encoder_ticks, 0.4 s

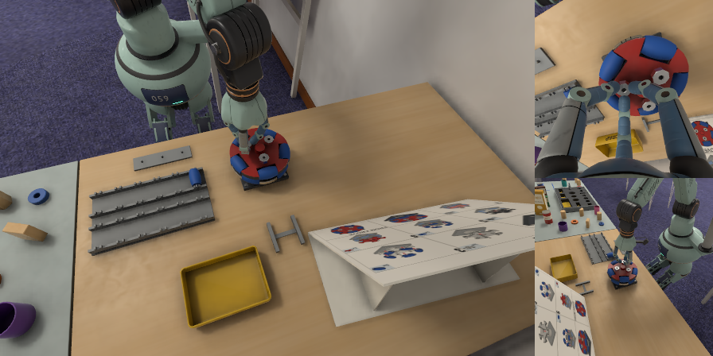R joints -30 22 99 -6 51 -14, 414 244 97, -1 0 -100, 68 73 -1, 16, tips 0 -15 147, 13 8 147, -14 9 148. Torso joints 212. Base. Camera 791 215 572, -49 11 -86, 17 98 3
1708,2296,3171,1978,2632,1894,16,0,-15,147,13,8,147,-14,9,148,212,0,0,2048

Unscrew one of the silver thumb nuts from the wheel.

1708,2297,3175,1973,2626,1255,13,0,-14,147,14,6,147,-12,6,147,211,0,0,2048
